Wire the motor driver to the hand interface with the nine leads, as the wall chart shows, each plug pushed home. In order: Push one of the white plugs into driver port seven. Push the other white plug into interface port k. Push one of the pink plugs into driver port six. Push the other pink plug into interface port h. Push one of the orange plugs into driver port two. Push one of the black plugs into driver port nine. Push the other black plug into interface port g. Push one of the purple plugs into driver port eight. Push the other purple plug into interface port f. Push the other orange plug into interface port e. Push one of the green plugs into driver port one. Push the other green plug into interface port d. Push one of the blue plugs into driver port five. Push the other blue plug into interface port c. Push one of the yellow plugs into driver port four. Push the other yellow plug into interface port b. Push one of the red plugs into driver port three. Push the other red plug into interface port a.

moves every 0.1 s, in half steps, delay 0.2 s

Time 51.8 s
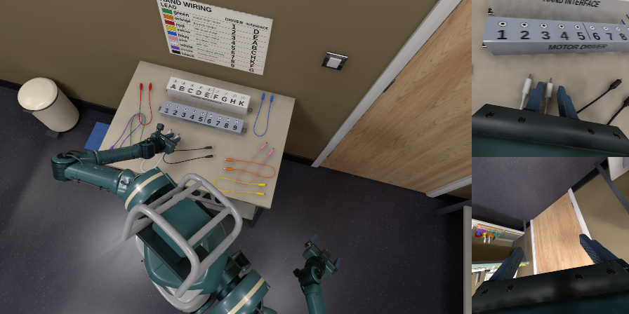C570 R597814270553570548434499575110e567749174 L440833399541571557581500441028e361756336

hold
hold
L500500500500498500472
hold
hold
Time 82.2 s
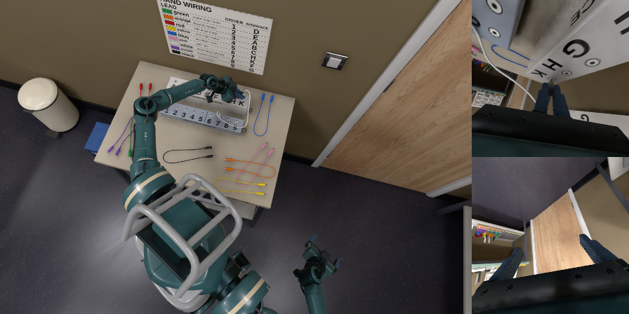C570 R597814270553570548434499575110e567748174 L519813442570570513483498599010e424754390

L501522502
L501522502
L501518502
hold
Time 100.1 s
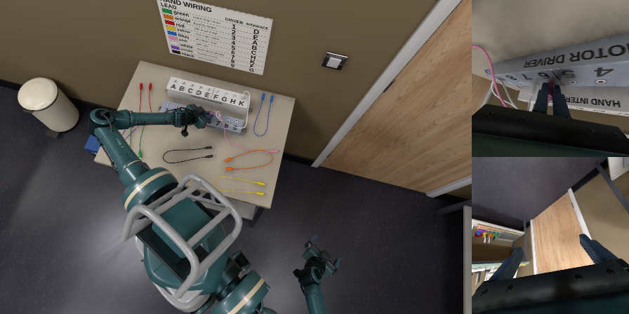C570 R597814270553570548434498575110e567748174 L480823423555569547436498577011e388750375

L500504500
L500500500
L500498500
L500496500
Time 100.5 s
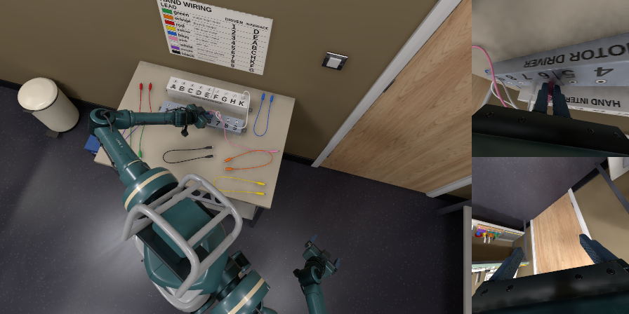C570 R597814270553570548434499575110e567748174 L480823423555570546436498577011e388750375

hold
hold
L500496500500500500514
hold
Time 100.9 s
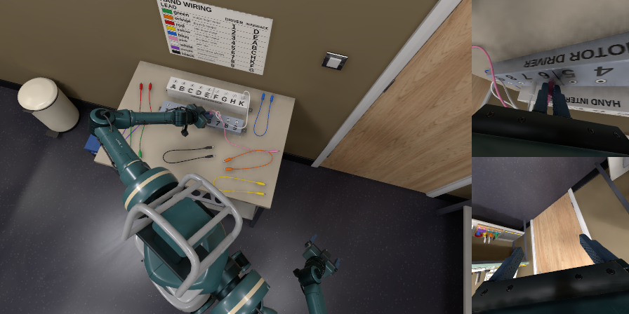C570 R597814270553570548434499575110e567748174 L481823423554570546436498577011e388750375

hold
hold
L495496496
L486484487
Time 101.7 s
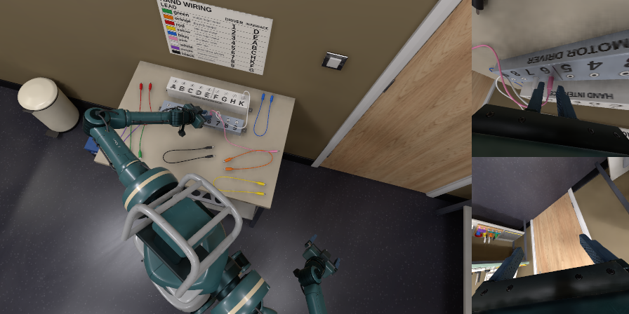C570 R597814270553570548434499575110e567748174 L477818420554570546436498577025e385746373

L486458487e479474479
L484458488
L488468491
L495486496
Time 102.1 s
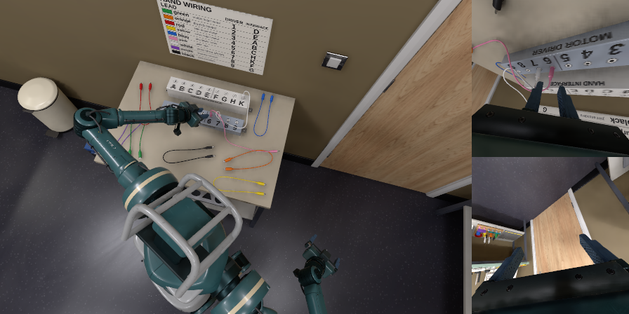C570 R597814270553570548434499575110e567748174 L474809418554570546436498577030e381739369

L500498500500500500505
hold
hold
hold
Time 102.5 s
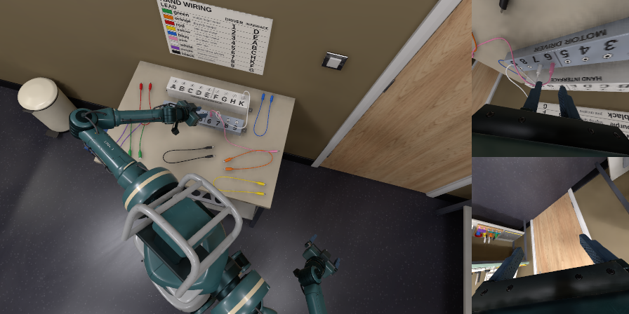C570 R597814270553570548434499575110e567748174 L473806417554570546436498577035e379736367

hold
L510496492507512505500
L519492485516526512500
L524492482517530514503
L524492482517528514500
L524494482518528513496
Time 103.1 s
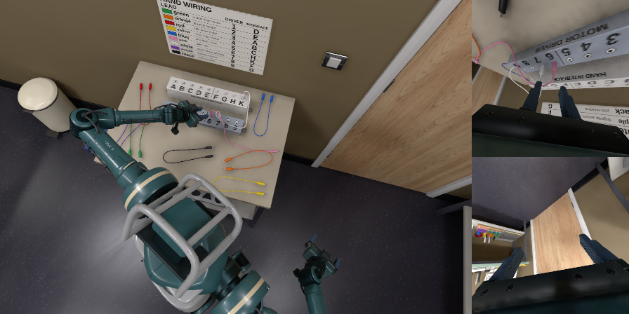C570 R597814270553570548434499575110e567748174 L475805415555570545444491582035e380736367

L523494483518528513500
L523494483518528513500
L523494483518528513500
L524496485518528513500
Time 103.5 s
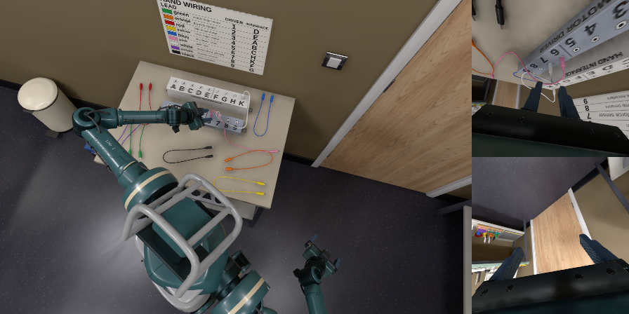C570 R597814270553570548434499575110e567748174 L480803411558570542465475590032e381738369

L525496484518528513500
L525496484517528511500
L525498484517528511500
L526498486520528512500
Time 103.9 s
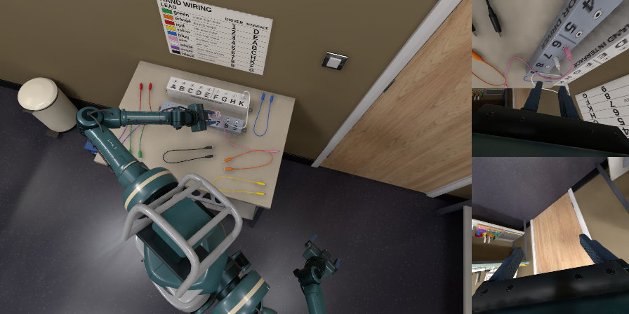C570 R597814270553570548434499575110e567748174 L485802408560570540488459590032e383741371

L526498486520530512500
L524498485519530510500
L525498487519528510500
L526498486519528510500
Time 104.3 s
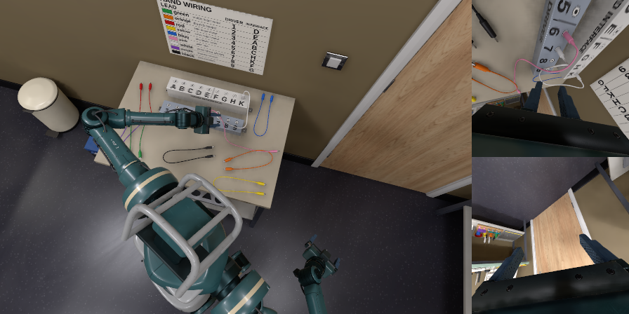C570 R597814270553570548434499575110e567748174 L491802404562570536512446584032e385745373

L526498486519528510500
L525500487519528510500
L527500487519528510500
L525500488519528510500
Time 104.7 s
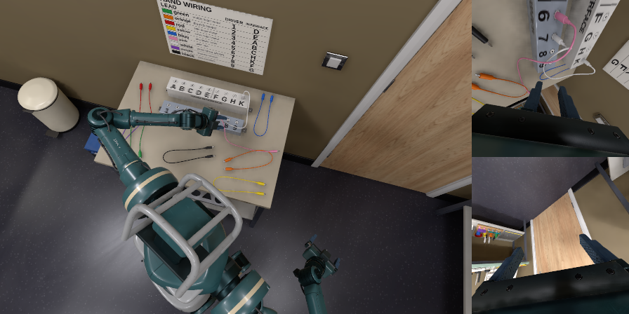C570 R597814270553570548434499575110e567748174 L497802401564570533533437570032e389749376

L525500488520528507500
L525500488520528507500
L527500487521528509500
L528500489521528509500
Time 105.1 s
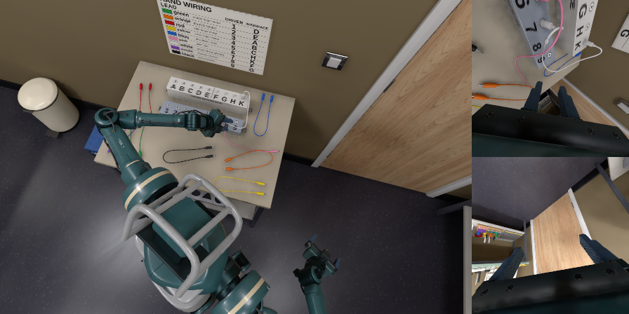C570 R597814270553570548434499575110e567748174 L502802398566570529552431550032e392754378

L526500490520528507500
L528502489520528507500
L528504489520528507500
L528504489520528507500
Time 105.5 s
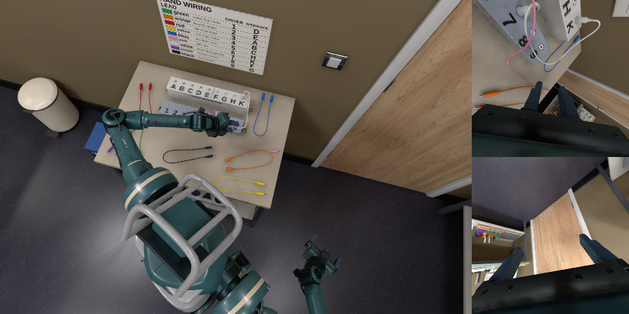C570 R597814270553570548434499575110e567748174 L508802396567570526565428526032e397759380

L525504488520528507500
L527506487522528506500
L528508489522528506500
L529506491522528506500
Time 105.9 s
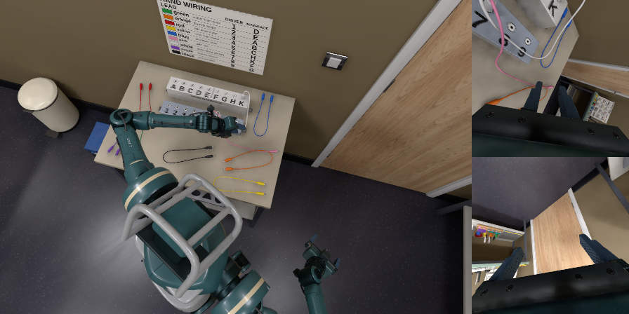C570 R597814270553570548434499575110e567748174 L515802393568570522572430500032e403763382

L528508489522528506500e525504509
L528510489522528506500
L528510489521528505500
L528512489521528505500
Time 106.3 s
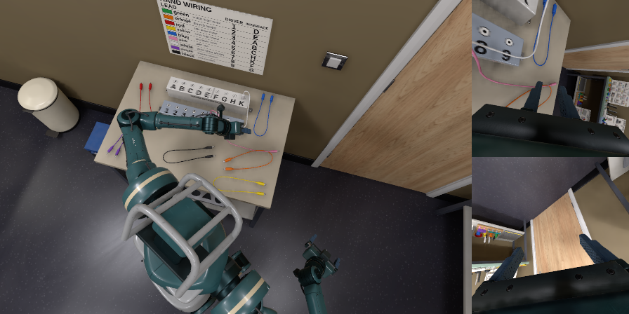C570 R597814270553570548434499575110e567748174 L521804391569570518572436472032e409765384

L529512491521528505500
L529512491521528505500
L528514489521528505500
L528514489521528505500
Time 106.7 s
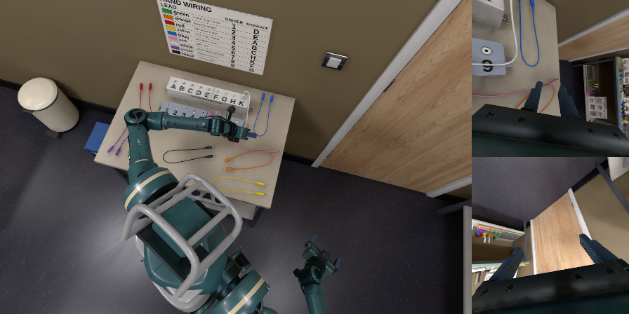C570 R597814270553570548434499575110e567748174 L527807389570570515566446448032e415767385

L530514488523528504500
L531516490523528504500
L529518491523530504500
L529518491520528503500
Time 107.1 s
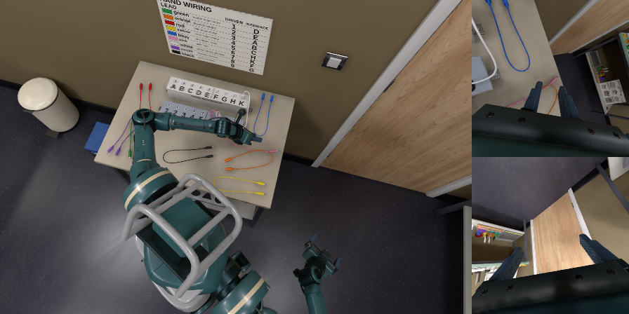C570 R597814270553570548434499575110e567748174 L534810387570570511553458426032e421769386

L528518489520528503500
L530516488522528502500
L531518490522528502500
L529520491522528502500
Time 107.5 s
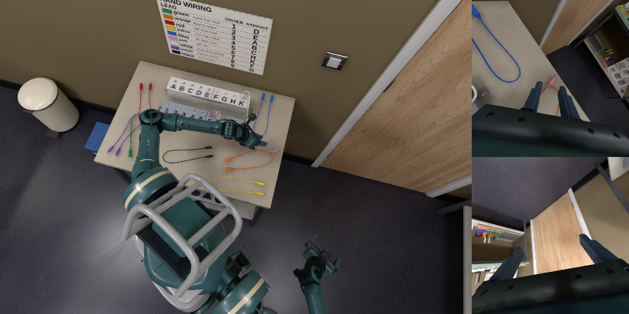C570 R597814270553570548434499575110e567748174 L541814385570571507536473411032e427771386

L529518491523528501500
L531518490523528501500
L529518491522526502500
L518512495512516500500
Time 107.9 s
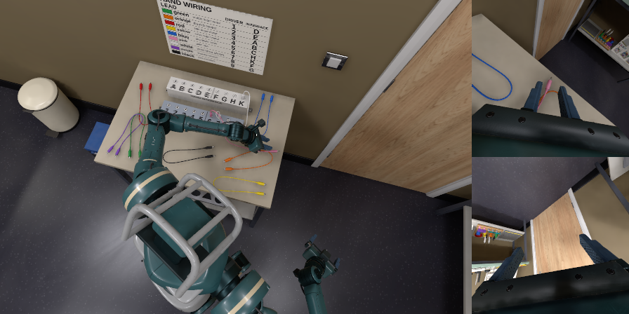C570 R597814270553570548434499575110e567748174 L547818382570571504516490402032e434772386

hold
hold
L498500501500500500500
hold
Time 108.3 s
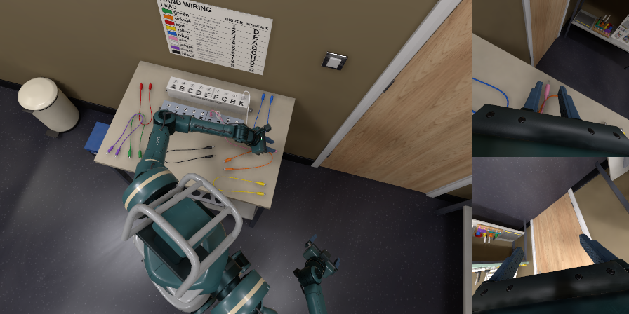C570 R597814270553570548434499575110e567748174 L552821381570571502503500400032e438772386

hold
L507520501500500500496
L514542501500502500492
L518550499
L514544501
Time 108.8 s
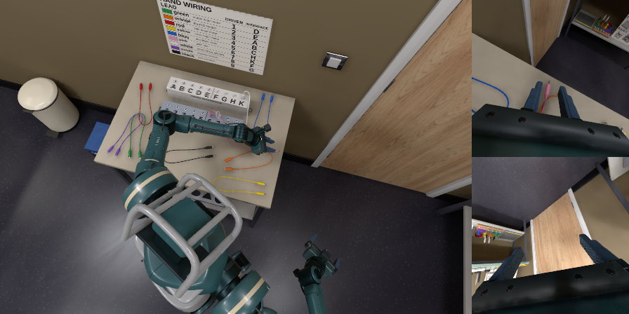C570 R597814270553570548434499575110e567748174 L552822381570571502503500400030e439773386

L509536500
L503524501
L500514500
L498508501
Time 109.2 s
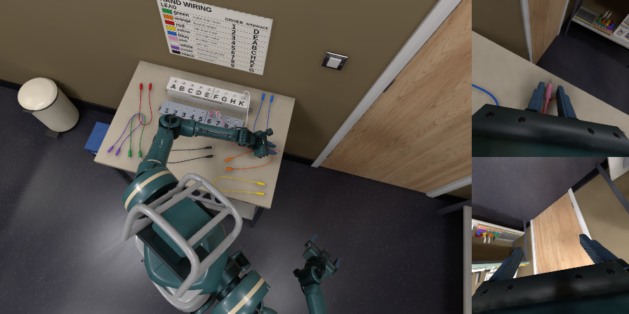C570 R597814270553570548434499575110e567748174 L555832381570571501502500400024e443777384

L500504500
hold
hold
L498500501500500500476
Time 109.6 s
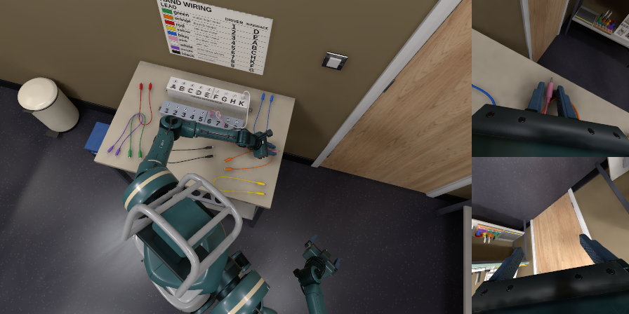C570 R597814270553570548434499575110e567748174 L555834381570571501502500400024e443778383

hold
hold
hold
hold
